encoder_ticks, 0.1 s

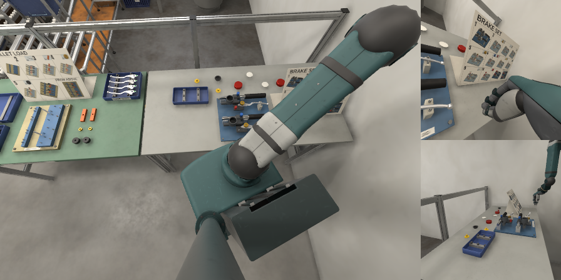R joints 77 40 140 -37 0, 164 -386 164, 1 0 -100, 22 -98 1, 0, tips 15 43 124, 24 50 125, 6 50 125. Torso joints 857. Base. Head -25 68. Camera -11 149 934, 34 -16 -93, -42 -91 0
2924,2506,3637,1625,2051,0,15,43,124,24,50,125,6,50,125,857,0,0,2048,1763,2823

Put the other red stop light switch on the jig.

2924,2508,3635,1626,2051,0,16,51,121,22,46,124,6,46,122,857,50,-2,1984,1763,2822
